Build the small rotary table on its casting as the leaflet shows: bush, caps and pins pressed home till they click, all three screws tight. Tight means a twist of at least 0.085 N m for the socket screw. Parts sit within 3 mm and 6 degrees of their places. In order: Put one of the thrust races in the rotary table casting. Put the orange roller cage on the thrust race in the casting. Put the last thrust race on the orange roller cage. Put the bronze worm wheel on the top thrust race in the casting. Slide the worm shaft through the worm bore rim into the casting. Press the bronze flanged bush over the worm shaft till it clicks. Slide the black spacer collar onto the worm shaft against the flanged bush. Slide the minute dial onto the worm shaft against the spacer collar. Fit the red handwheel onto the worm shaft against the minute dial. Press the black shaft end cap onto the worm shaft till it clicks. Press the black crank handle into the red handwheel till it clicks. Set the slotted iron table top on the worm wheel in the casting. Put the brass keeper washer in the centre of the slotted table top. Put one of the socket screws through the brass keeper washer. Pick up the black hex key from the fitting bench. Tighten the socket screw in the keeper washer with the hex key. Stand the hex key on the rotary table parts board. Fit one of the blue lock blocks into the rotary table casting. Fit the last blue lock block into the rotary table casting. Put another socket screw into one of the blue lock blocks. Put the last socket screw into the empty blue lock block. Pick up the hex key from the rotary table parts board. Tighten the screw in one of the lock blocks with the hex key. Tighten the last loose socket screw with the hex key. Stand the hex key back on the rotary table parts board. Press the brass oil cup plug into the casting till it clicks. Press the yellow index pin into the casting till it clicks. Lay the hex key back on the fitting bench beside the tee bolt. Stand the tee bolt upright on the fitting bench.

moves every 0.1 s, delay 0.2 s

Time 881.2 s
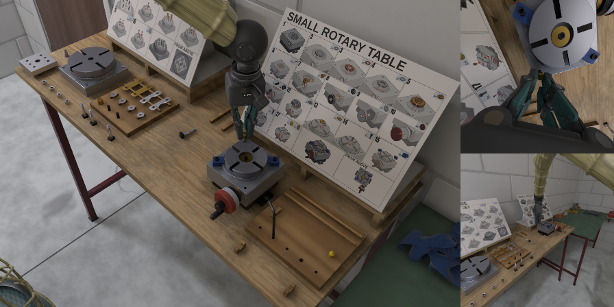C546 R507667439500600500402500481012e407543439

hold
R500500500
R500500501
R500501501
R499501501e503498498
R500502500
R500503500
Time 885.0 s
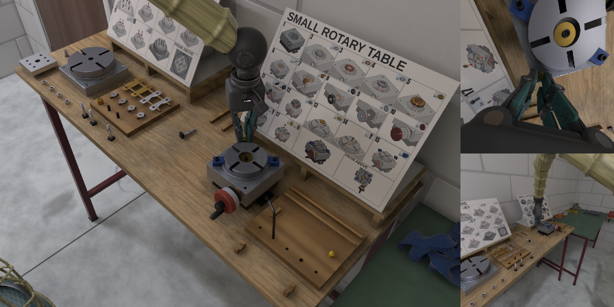C546 R507671439500600500402500481012e409544439

hold
R500505500
R500506500
R500507500
R500507500
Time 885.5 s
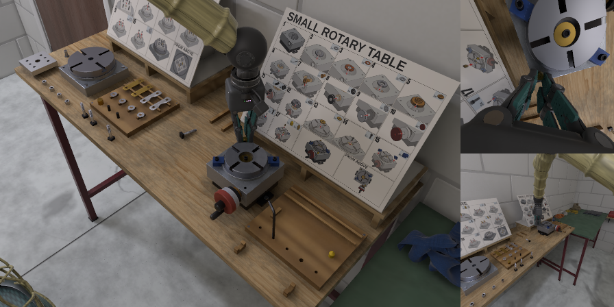C546 R507671439500600500402500481012e409545439

R500508500
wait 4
R499508501
hold
hold
R499507501
R499505501
R499504501
R499502501
R499501501
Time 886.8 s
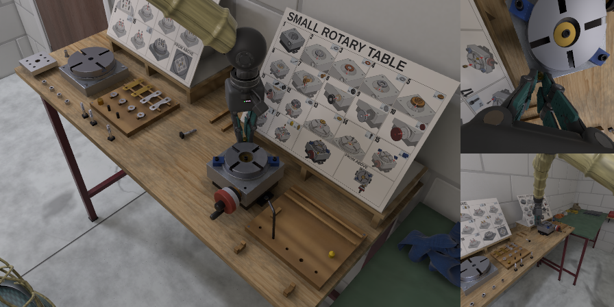C546 R507671439500600499402500481012e408545440

R499500501
R499499501
R499498501
hold
R499497501
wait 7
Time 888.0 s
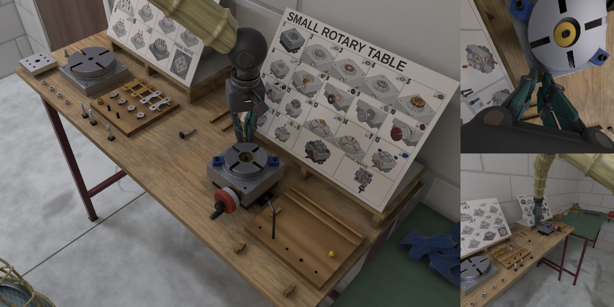C546 R507671439500600500402500481012e409545439

R499498501
R499499501
hold
R499500501
hold
hold
R499500501500500500514
R499500501500500500509
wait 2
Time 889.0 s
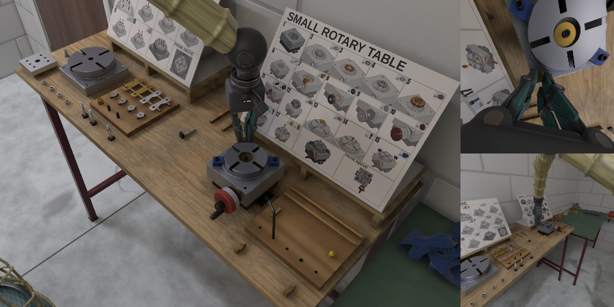C546 R507671439500600500402500481018e408545439

R501500499
hold
hold
hold
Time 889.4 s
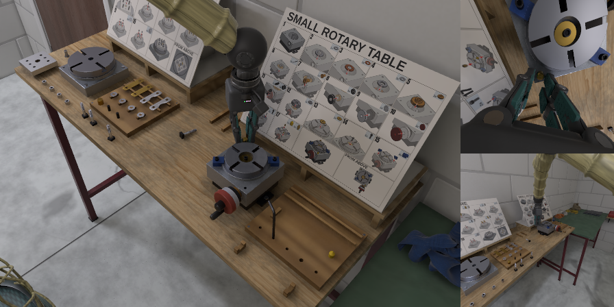C546 R507671439500600500402500481021e409545439

R499497500
R499493500
R500487500
R500483500e497490495
R501481499500498500500
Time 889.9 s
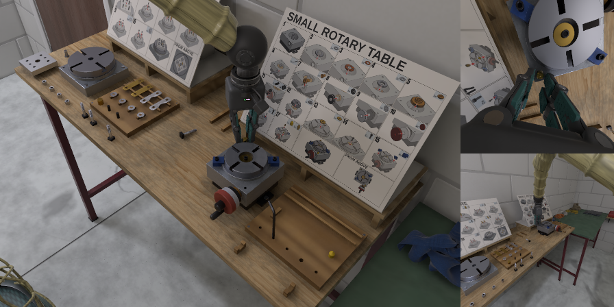C546 R507670439500600500402500481021e408544439

R502481496500496500500
R504484490500490500500
R506487484500484500500
R507491480500482501500
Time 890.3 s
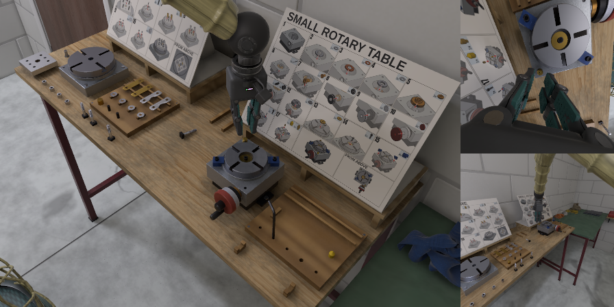C546 R508662438500600500403500476021e406540437

R508493479500481501500e513487478
R508494480500481500500
R507494479500482500500
R507495479500482500500
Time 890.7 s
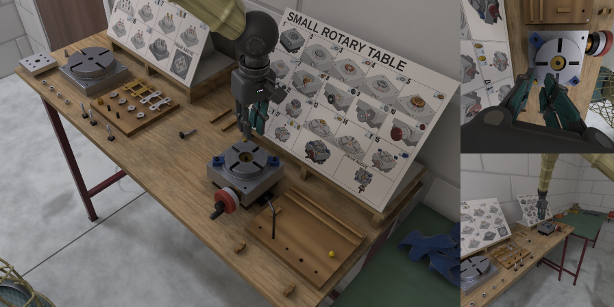C546 R512658429500600500413500450021e411534429

R508495480500482500503e507497490
R509497479500482500500
R510498480500481500500e508500492
R511498480500481500500e508503495
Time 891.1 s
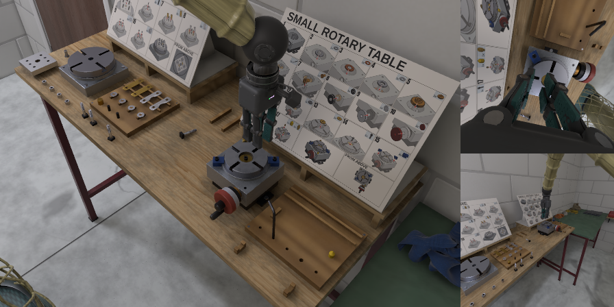C546 R515656420499600500430500428023e415531422

R511499481500482500500
R511501482500482500500e510504494
R511501482500482499500e509505496
R511502483500482499500e510503492
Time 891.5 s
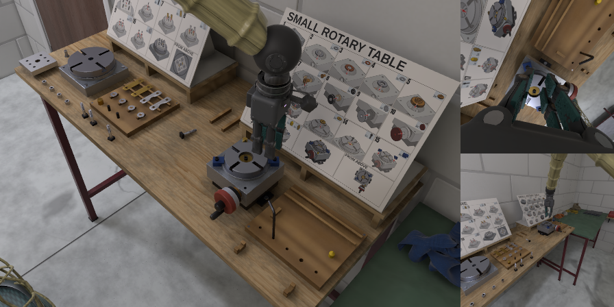C546 R520655411499600500453500412024e420531418

R511501482500481500500e510505494
R511501481500482500500
R511502482500482500500e511504492
R511501482500482500500e510506495
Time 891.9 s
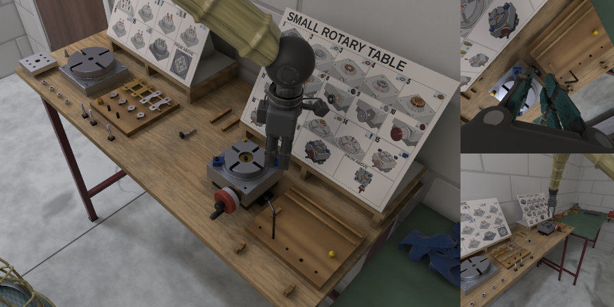C546 R525656403499600500480500402024e424533415

R511501482500481500500
R511501481500482500500e512502486
R511501481500482499500e510506493
R511502481500481499500
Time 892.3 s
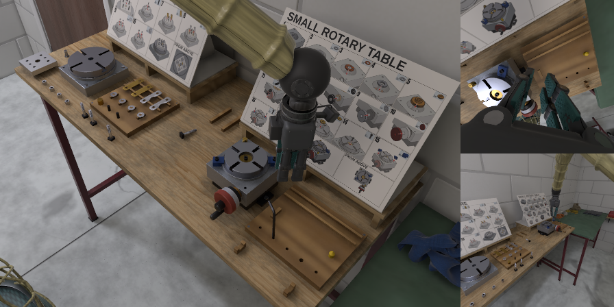C546 R530657396499600500508500400024e429535411

R511501483500482500500e510506492
R511501481500482500500e510509495
R511502482500482500500
R511503480500482500500e511508492
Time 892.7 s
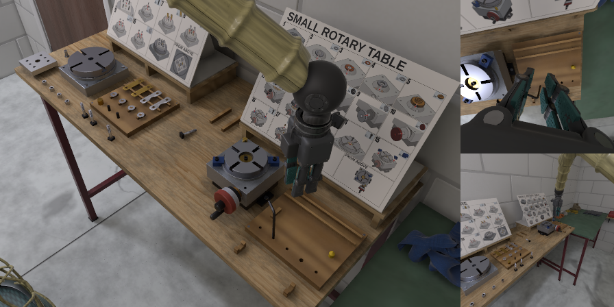C546 R536658387499600500535500406024e434537406

R511504480500481499500
R511506482500481499500
R510507482500482500500e512509490
R510510481500482500500e512514496
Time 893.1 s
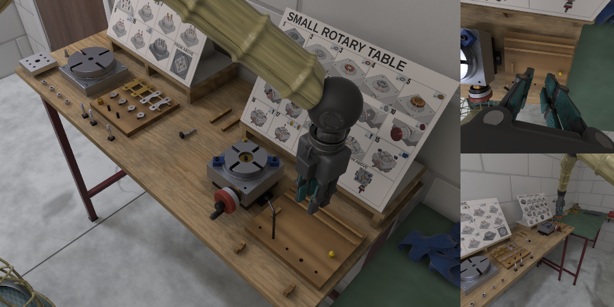C546 R541660379500600500560500420024e439540402

R511513482500481500500
R510512479500482500500e514509484
R510512479500482499500e512513491
R510513481500482499500
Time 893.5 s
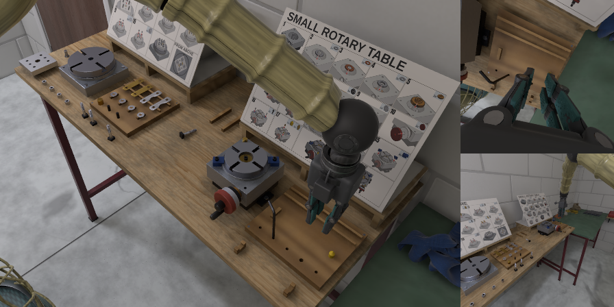C546 R546665371499600500580501440024e445545397

R509514484500483500500
R506515488500488500500
R503516493500494499500
R501515497
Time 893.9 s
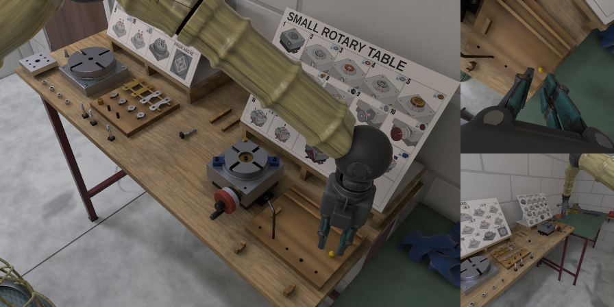C546 R550671362499600500593501463024e451550391

R499514499
R499510500
R499506500
R499503500
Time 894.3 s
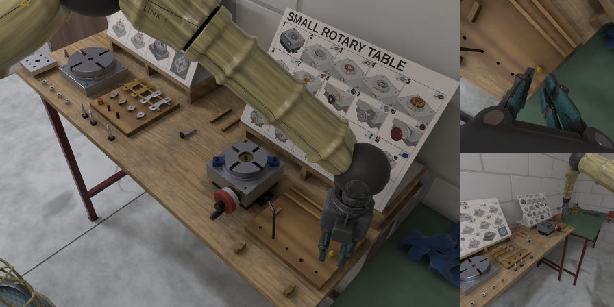C546 R551678361500600500594500466024e454554389

hold
R499499501
hold
R500499501
hold
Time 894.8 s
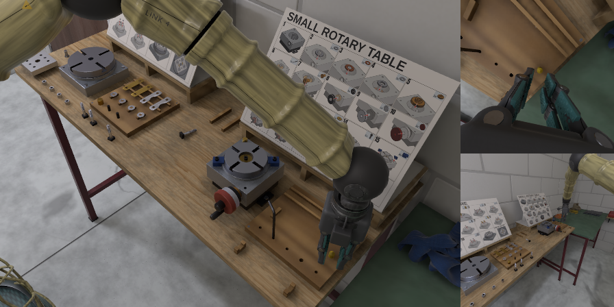C546 R550679361500600500594500466024e454555389

hold
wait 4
R499500500500500500495
R499503500
R499506501
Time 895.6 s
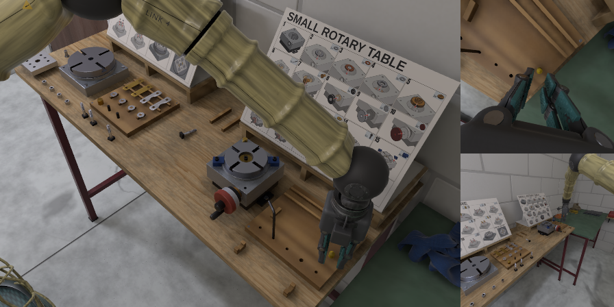C546 R551679361500600500594500466024e454555389

R499508501
R499509500
R499509500
R499507500
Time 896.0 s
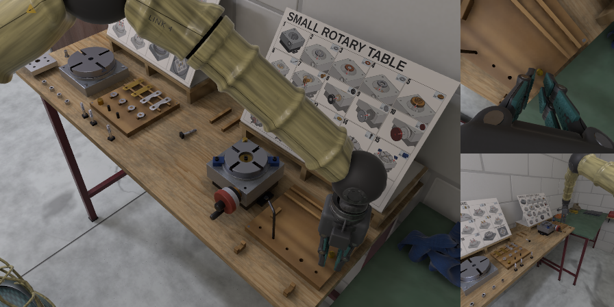C546 R551682361500600500594500466019e455556389

R499504501
hold
hold
hold
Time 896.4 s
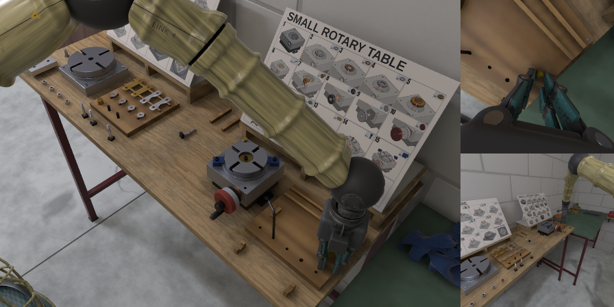C546 R551685361500600500594500466019e456558389

hold
R499499500500500500481
hold
hold
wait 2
